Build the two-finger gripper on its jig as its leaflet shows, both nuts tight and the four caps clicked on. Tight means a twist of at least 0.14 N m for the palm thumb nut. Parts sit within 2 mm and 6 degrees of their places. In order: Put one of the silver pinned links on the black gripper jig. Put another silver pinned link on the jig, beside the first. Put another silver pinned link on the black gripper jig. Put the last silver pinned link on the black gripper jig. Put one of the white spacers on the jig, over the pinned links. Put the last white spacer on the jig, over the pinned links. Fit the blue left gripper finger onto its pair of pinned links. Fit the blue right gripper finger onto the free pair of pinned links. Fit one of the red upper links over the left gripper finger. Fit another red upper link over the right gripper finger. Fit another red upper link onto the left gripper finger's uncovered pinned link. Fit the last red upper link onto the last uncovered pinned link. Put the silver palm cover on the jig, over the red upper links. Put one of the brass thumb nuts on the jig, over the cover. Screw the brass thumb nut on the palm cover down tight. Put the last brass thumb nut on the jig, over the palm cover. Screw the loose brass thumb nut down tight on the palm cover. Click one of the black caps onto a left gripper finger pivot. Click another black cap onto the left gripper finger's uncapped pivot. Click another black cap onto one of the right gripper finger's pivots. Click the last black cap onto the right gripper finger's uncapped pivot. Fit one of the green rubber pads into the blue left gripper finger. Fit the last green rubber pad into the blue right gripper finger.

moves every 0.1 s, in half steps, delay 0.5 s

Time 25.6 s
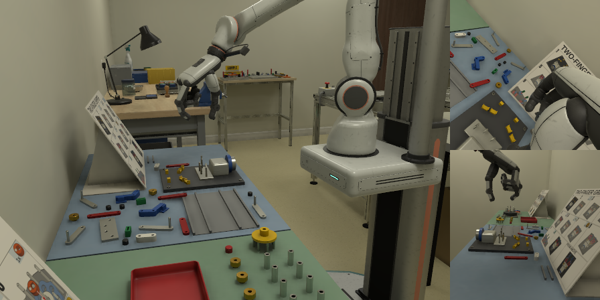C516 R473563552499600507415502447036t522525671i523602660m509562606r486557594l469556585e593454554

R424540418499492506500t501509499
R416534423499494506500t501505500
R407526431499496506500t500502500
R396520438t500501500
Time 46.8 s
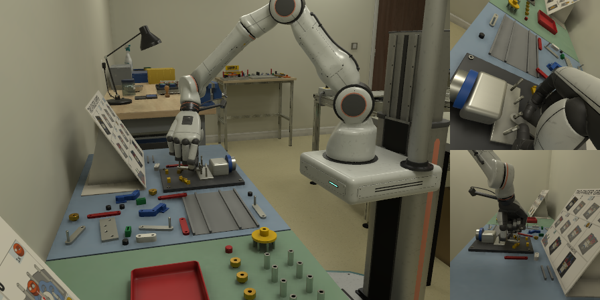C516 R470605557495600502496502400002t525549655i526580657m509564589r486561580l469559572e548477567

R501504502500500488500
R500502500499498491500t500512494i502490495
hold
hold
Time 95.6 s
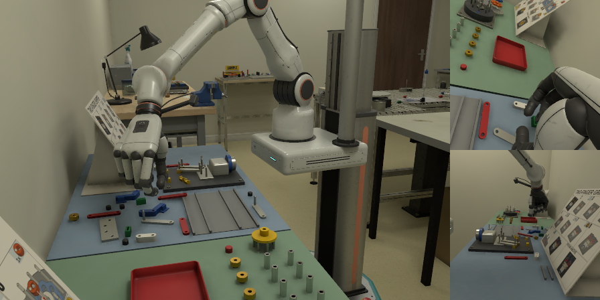C516 R459592470508600499487500401009t525545655i525589656m509562606r486557594l470555584e518472563

hold
R501514502
R499534503
R497548502
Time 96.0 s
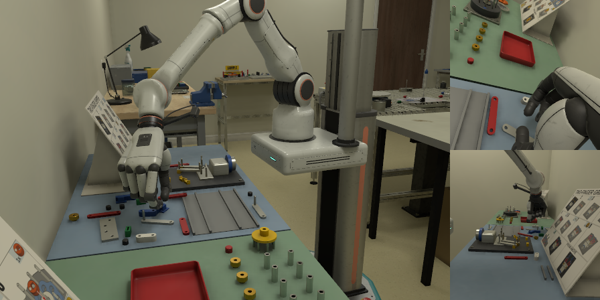C516 R460599470510600499488500401009t525545655i525589656m509562606r486557594l470555584e516475561

R496550500
R497536499
R500518500
R501504502
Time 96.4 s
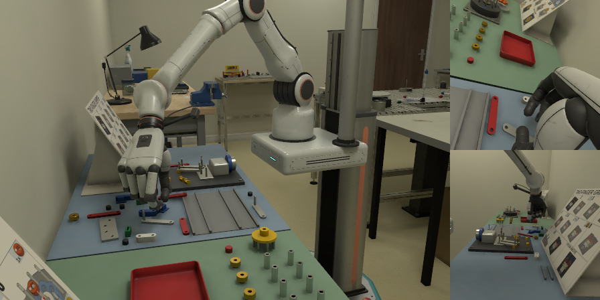C516 R460600470510600499488500401009t525545655i525589656m509562606r486557594l470555584e515475561

hold
hold
Rt500503500i500497500
Rt499505500i500495500
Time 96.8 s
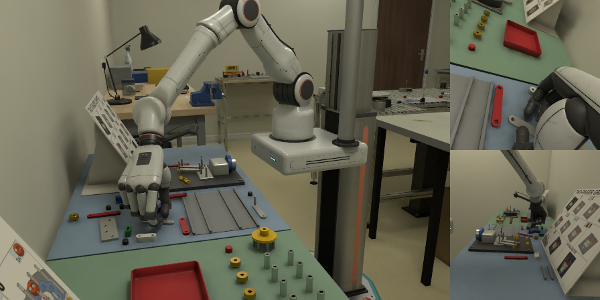C516 R459611470510599499488500401009t525545655i525589656m509562606r486557594l470555584e511480558

hold
Rt500503500i501495500
Rt500502500i500495500
Rt500502500i500495500
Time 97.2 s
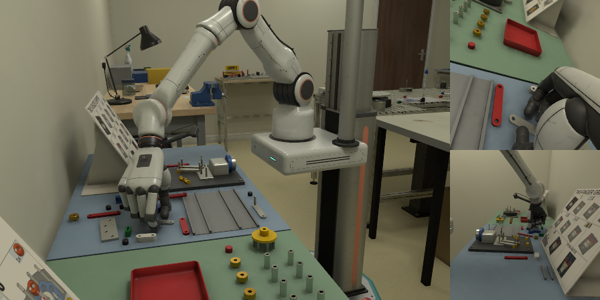C516 R459612470510600499488500401009t525545655i525589656m509562606r486557594l470555584e511481557

Rt500503500i500495500
Rt500501499i500498499
Rt501505497i501495497m500500496r500500497l500500497
Rt501509495i502491495m500499495r500500496l501500496
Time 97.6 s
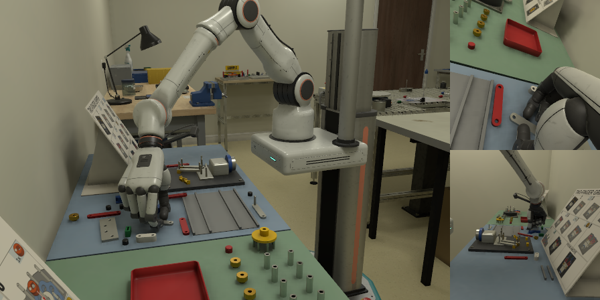C516 R459612470510600499488500401002t524550655i526584657m509562606r486557594l470555584e511481557

Rt502510495i502491495r500500496
R501490502t502511495i502489495m500500495r500500496l501501496
R501482502m500500495r500500496
R500470507500498500500r500500496l501501497
R498464520500496500500m500500496r499501496l500501497
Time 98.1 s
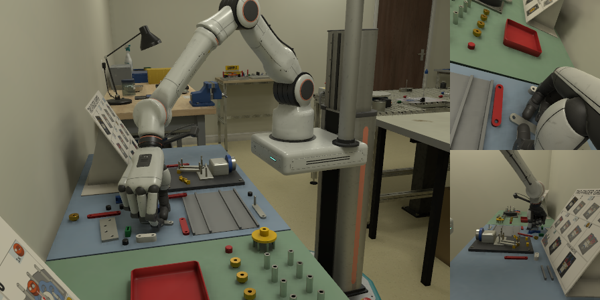C516 R459611470510600499488500401000t524550655i526581657m509562605r486557593l470555584e511481557

R497464547499490503500m500500496r499501496l500501497
R497472578501482502500
R499478595501476502500m500501496r500501496l500501497
R502484603501474502500
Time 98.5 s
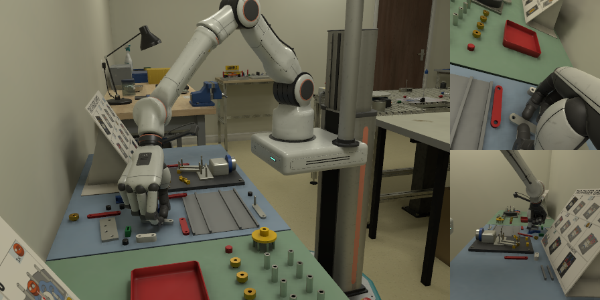C516 R459609470510600499488500401000t524550655i526581657m509562597r486557587l470556578e512479559

R507486607501474502500
R511484607501472502500m500502498r500502499l500501499
R517484608502472503500
R524484608502472503500
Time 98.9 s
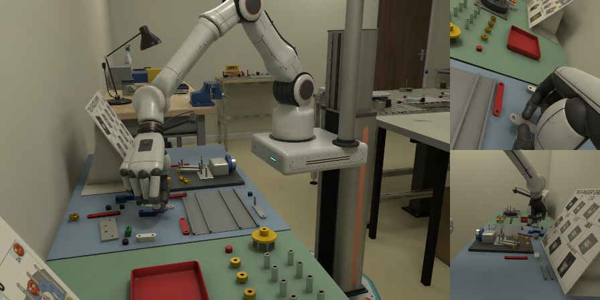C516 R459602482508600499498499400000t524550655i526581657m509562593r486558583l470558575e514473567

R526486604503472501500r499502499
R528486603503470501500
R531484601503470501500
R534484594503472501500
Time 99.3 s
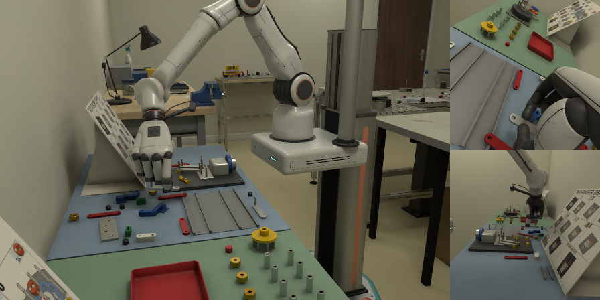C516 R460599505504600499518499402001t524550655i526581657m509564589r486559580l469559573e517468577

R532490579503476501500
R528496558502482499500
R520502539503488498500
R512506526503492498500
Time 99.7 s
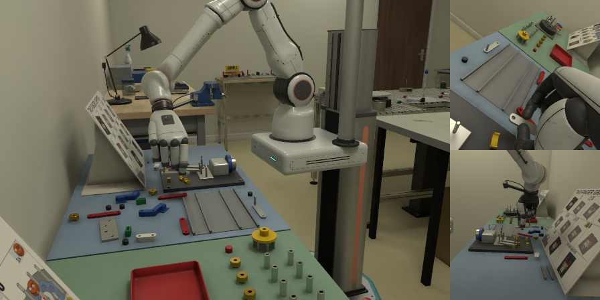C516 R466596527500600499539499408001t525550655i526581657m509564589r486561579l469559572e522463586

R507508515
R504506507
hold
R501500502
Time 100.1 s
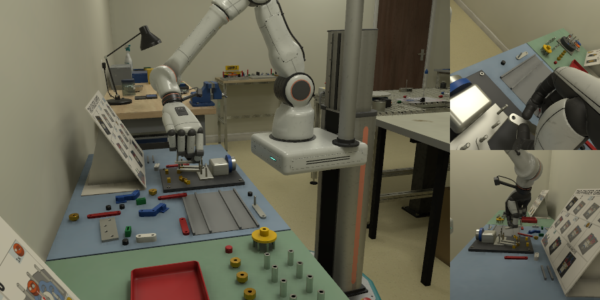C516 R473594542498600498553499415001t525550655i526581657m509564589r485561579l469559572e526461590

hold
hold
hold
hold
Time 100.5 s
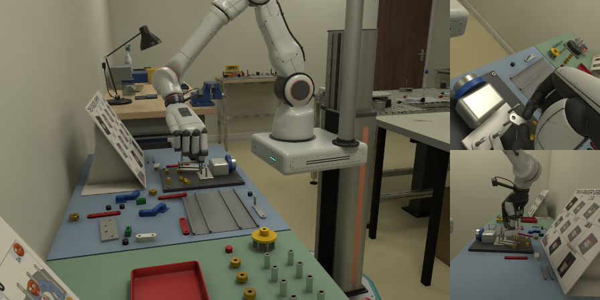C516 R474596545499600499555500416001t525550655i526581657m509564589r485561579l469559572e525461590

R502500499
hold
R503500501
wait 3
R500502500500498500500
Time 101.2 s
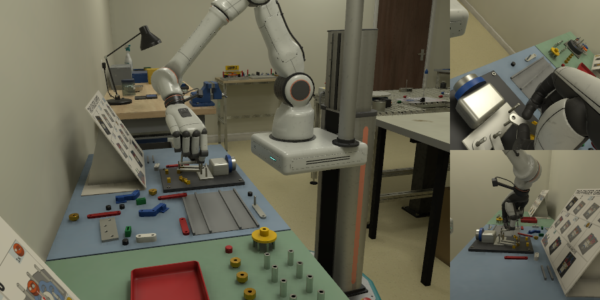C516 R474596545499600499555500416001t525550655i526581657m509564589r485561579l469559572e524462590

R497506499500496500500
hold
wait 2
R501500502
R503502501
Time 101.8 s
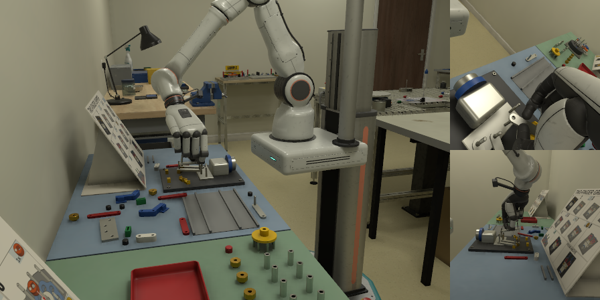C516 R474597545499600499556500417001t525550655i526581657m509564589r485561579l469559572e523462590

R504504500500502500500
R502506499
R502504499
hold
hold
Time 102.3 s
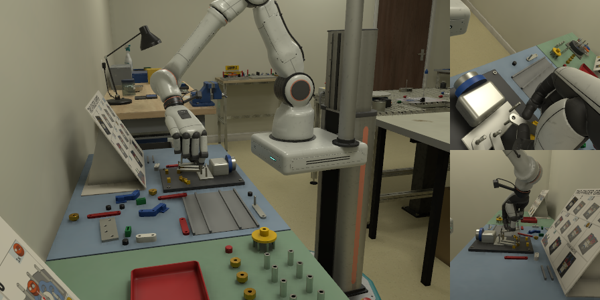C516 R474597545499600499556500417001t525550655i526581657m509564589r485561579l469559572e523462590

R501500502
hold
hold
R501504502498502501500
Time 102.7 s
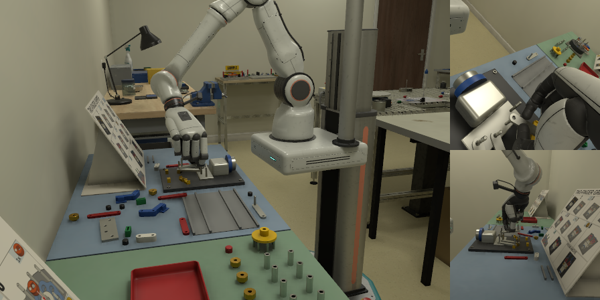C516 R474598544500600500556500417001t524550655i526581657m509564589r485561579l469559572e523462589

R500508504496504500500
hold
hold
hold
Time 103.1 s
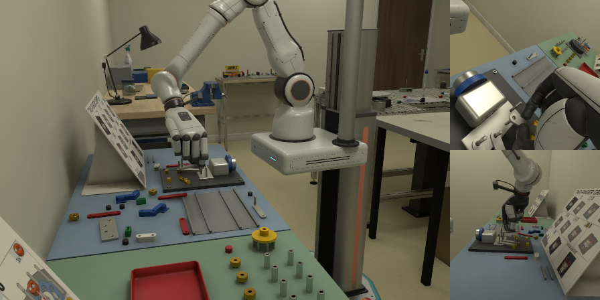C516 R474599544499600500556500417001t524550655i526581657m509564589r485561579l469559572e523462589

R504498502494500506500
R505498504489500512500
R503496505492500510500
hold
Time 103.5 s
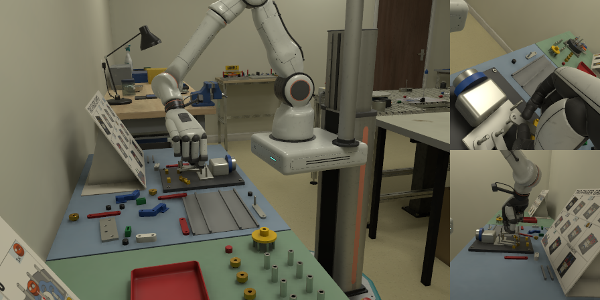C516 R474600545499600498554498416001t525550655i526581657m509564589r485561579l469559572e522463590

hold
hold
R501504502
R501516502e498516501
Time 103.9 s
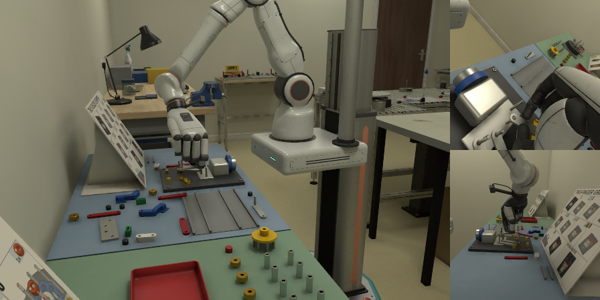C516 R474599545494600493554497416001t524550655i526581657m509564589r485561579l469559572e524461591

R501526502e501530502
R503526501e504530502
R501514502t502513494e503516501
hold
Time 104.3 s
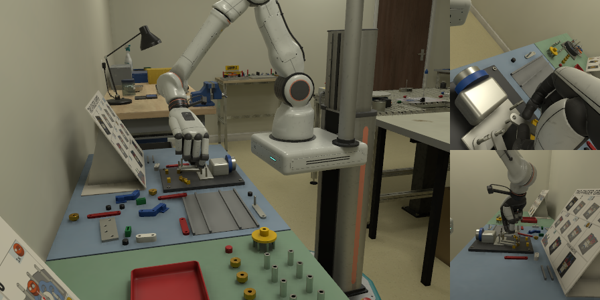C516 R474599545493600493554497416001t525550655i526581657m509564589r485561579l469559572e525461591

hold
hold
hold
R500502500501498494500
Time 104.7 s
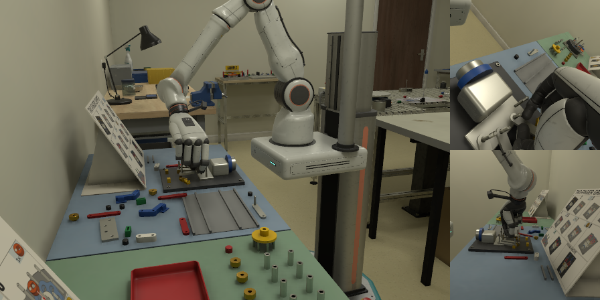C516 R474604545494600493554497416001t525550655i526581657m509564589r485561579l469559572e524466591

R500504500505498490500
R500504500507498488500
R500502500505500492500
hold
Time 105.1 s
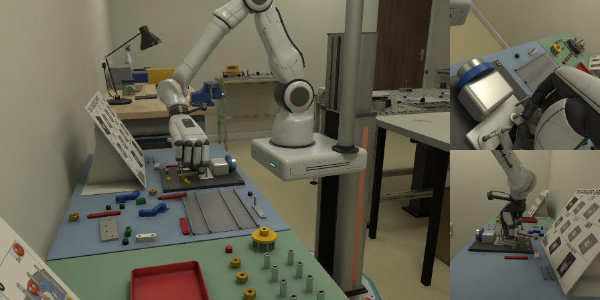C516 R474605545494600493554497416001t525550655i526581657m509564589r485561579l469559572e524467591

hold
R501500502500500500500t501509496i501492496
Rt500503499i500497499
Rt500499500i500501500
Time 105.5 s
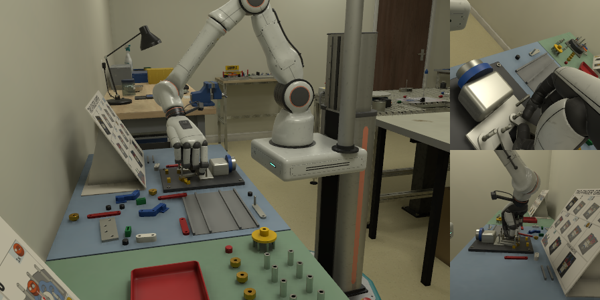C516 R474606545500600496555497417001t525550655i526581657m509564589r485561579l469559572e521469590

Rt500498500
Rt500497500i500502500
Rt500497500i500503500
Ri499504500m500499502r500499501l500499501
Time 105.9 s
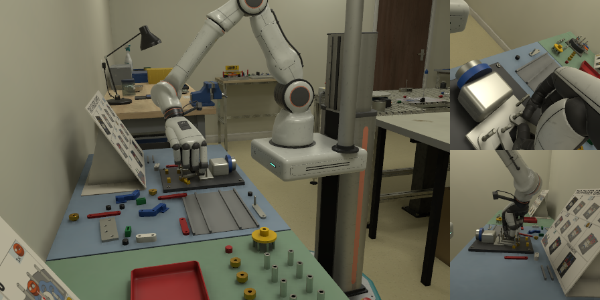C516 R474606545501600497555497417001t524550655i526581658m509564589r485561579l469559572e520469590

Rt500500499m500499507r500497504l501497504
Ri500501499m500497510r501495506l502496506
Rm500498511r500498509l501498507
Rt500501500m500498506r500499506
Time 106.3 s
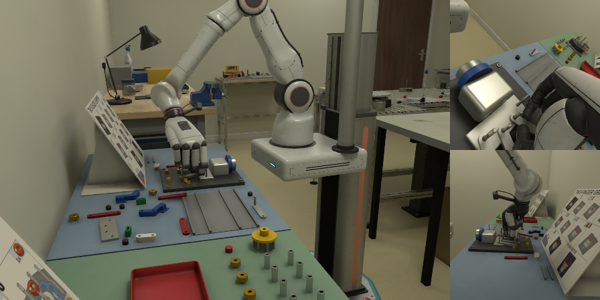C516 R474606545501600497555497417004t524548655i526582658m509564589r485561579l469559572e520469590

Rm500499505r500499504l501499504
Rm500500503r500500503l501500502
Rm500501503r500500503l501500503
Rm500501502r500500503l500500502
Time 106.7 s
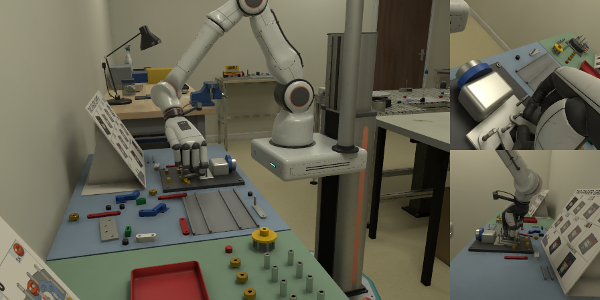C516 R474606545501600497555497417005t524547654i525586657m509562597r486557585l470556577e520469590

Rr500500503l500500502
R501488502e500490500
R501476502e500476500
R500470500e500470500
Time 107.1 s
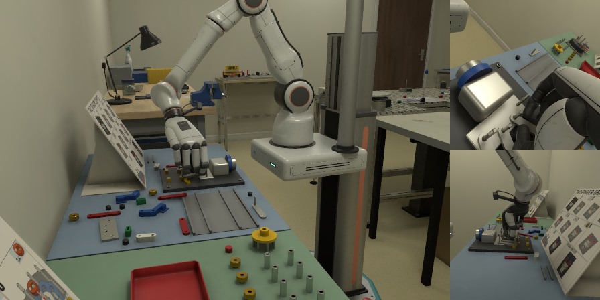C516 R474606545501600497555497417004t524548655i526585657m509561603r486557591l470555582e520469590

R502476499e499476498
hold
hold
hold
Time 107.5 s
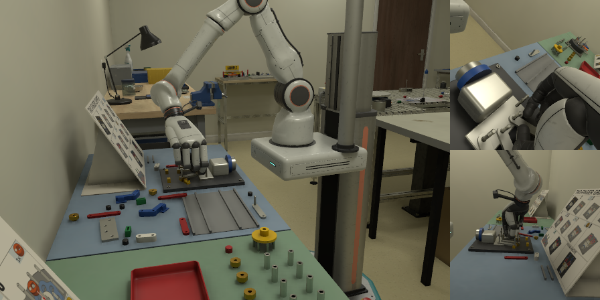C516 R474604545501600497555497417004t524548655i526585657m509561605r486557594l470555584e520468590

hold
R501478502t500499500i499501500
R503454501t500496500i499504500
R504428502
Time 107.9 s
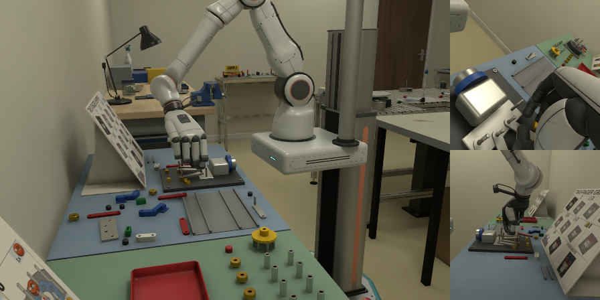C516 R474601544501600497555497417004t524548655i526585657m509561605r486557594l470555584e520463590

R504410502i500502500
R503400501500502500500
R505400492502508499500
R514412477501524497500
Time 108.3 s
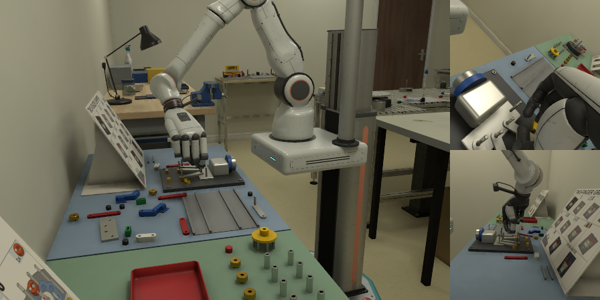C516 R474597544501600497555496416005t524548655i525586657m509561605r486557594l470555584e521463590

R523426457501540497500
R533456444502554499500
R539484435501560502500
R544500434499562503500
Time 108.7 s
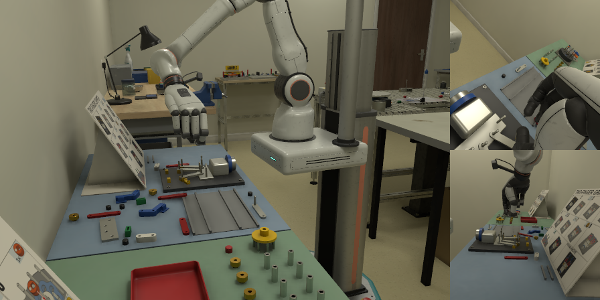C516 R474575544500600497553497415009t524544655i525589657m509561605r486557594l470555584e537457594

R544502439498560504500
R540502448497552502500
R535502459497542502500
R531502463498538504500
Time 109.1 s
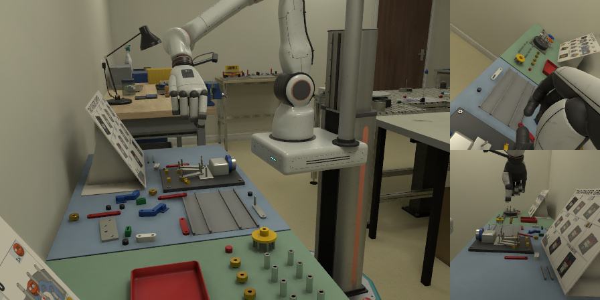C516 R479565534500600498523498403009t524544655i525589657m509561605r486557594l470555584e550454596

R527500468499534503500
R524500475498526501500
R520500480497522502500
R520500483499520503500
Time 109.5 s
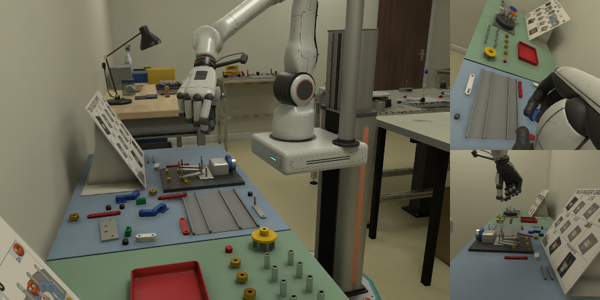C516 R487566522499600500481500402009t524544655i525589657m509561605r486557594l470555584e567454603

R520500483499520503500
R519500481498520501500
R520500483500520500500
R520500483500520500500
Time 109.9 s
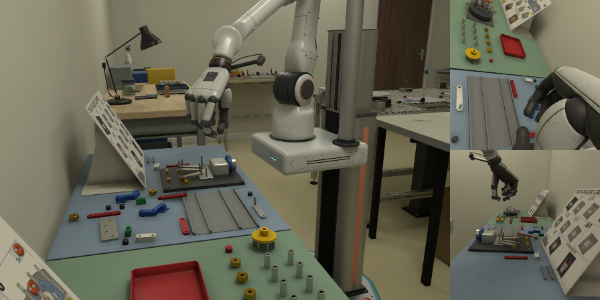C516 R493566515499600500458500409009t524544655i525589657m509561605r486557594l470555584e572456610

R520498483500520500500
R520498483500520500500
R520498483500520500500
R521500484500520500500
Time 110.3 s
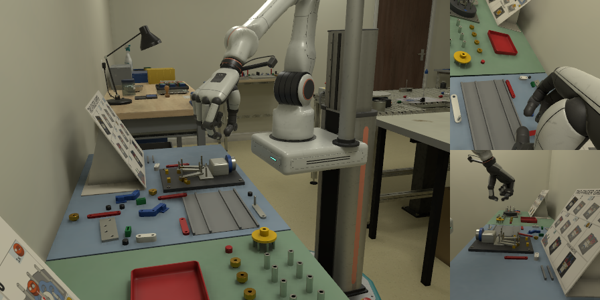C516 R497567511498600500444499417009t524544655i525589657m509561605r486557594l470555584e572456614

R524502482500524500500
R531504478499530498500
R536502475499534498500
R538510474502536499500
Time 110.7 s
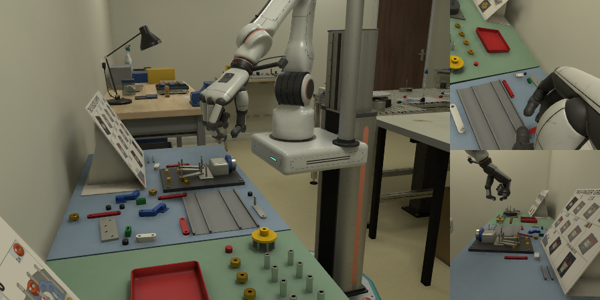C516 R502567507498600501431499428009t524544655i525589657m509561605r486557594l470555584e568456616

R543538470502540499500
R544568469502540499500
R532590480502530499500
R518594491500516500500
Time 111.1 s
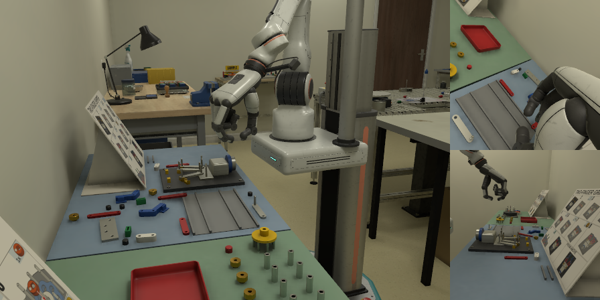C516 R507567503498600501419499442009t524544655i525589657m509561605r486557594l470555584e565456614

R507582500499506498500
R502564503
R499540503
R499520503
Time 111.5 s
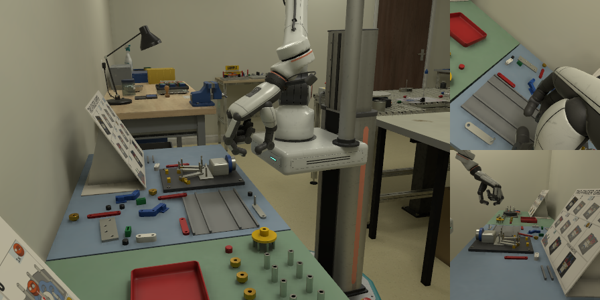C516 R517580497498600503405499470009t524544655i525589657m509561605r486557594l470555584e558454593

R499506503
hold
hold
hold
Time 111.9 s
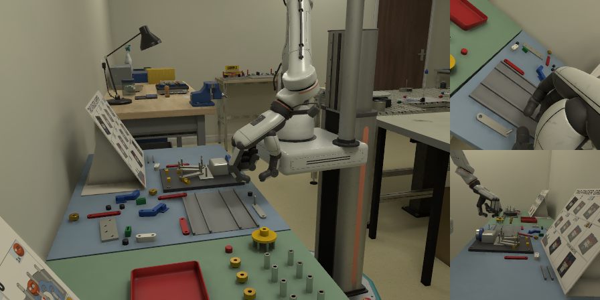C516 R518595497499600503404500473009t524544655i525589657m509561605r486557594l470555584e557456581

hold
R499500503
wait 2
R498498501500502500500
R499500503500512500500
R502502503500524500500
R502504503500538500500
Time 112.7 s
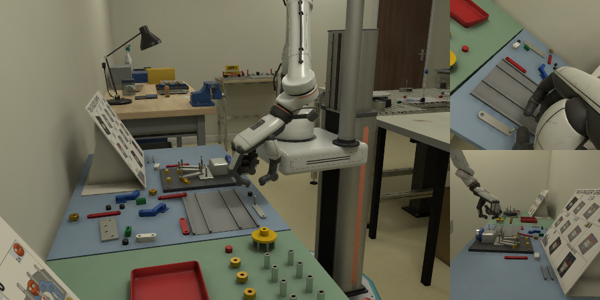C516 R518596497499600502404500473009t524544655i525589657m509561605r486557594l470555584e557456580

R502504503500550500500
R502506503500556500500
R501508502500558500500
R501508502502558499500
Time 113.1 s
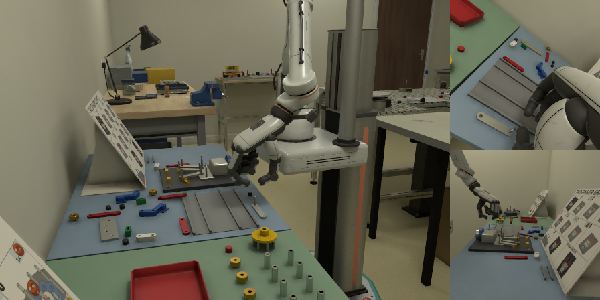C516 R518596497499600502402500479009t524544655i525589657m509561605r486557594l470555584e557456579

R501508502502558499500
R501508502502556499500
R502506503502552499500
R499504503500540500500
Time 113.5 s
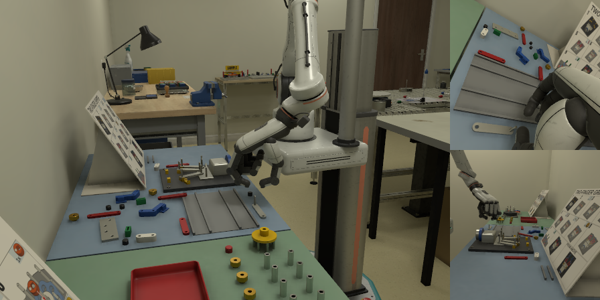C516 R519598498500600501402499517009t524544655i525589657m509561605r486557594l470555584e557459570

R499502503499524498500
R499500503501512497500
hold
R500500500500500500500
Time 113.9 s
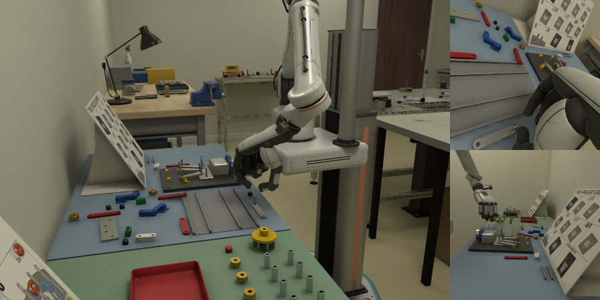C516 R520599499501600502421499561009t524544655i525589657m509561605r486557594l470555584e556465556

hold
hold
R501508502500498500500
R501520502
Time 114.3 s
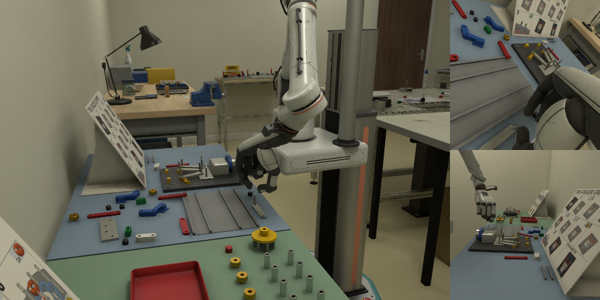C516 R520600499502600502429500571009t524544655i525589657m509561605r486557594l470555584e555466554

R501530502
R500534500
R500526500
R500514500
